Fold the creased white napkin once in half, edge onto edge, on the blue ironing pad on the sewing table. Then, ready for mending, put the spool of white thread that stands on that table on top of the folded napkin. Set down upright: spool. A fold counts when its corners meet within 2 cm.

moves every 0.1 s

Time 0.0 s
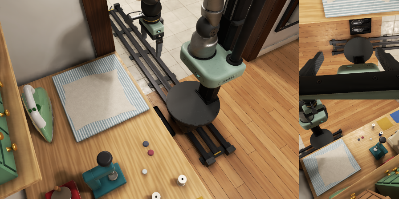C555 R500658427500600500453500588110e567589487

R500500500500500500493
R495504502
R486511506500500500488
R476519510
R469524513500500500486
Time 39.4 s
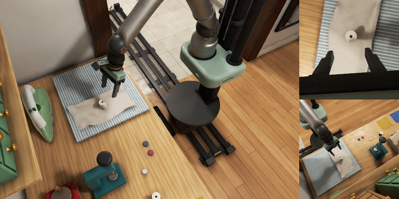C555 R455698403473593475432500573068e529602469

R530471514
R528474513
R523480510
R517485507
R509492504
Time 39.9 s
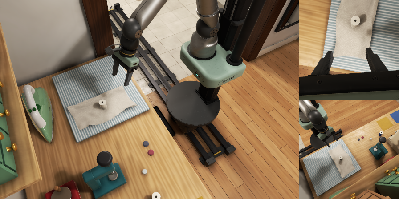C555 R467687408472593474432500573068e545594477

R503497502
hold
R500500500
hold
hold
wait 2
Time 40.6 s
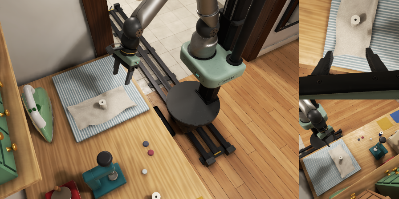C555 R468686409472593474432500573068e546594477

hold
hold
hold
hold
hold
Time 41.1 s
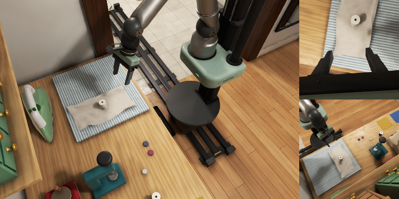C555 R467686409472593474432500573068e546594477

hold
hold
hold
hold
hold
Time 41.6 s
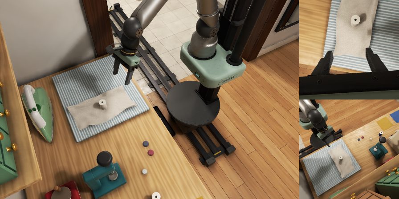C555 R467686409472593474432500573068e546594477

done
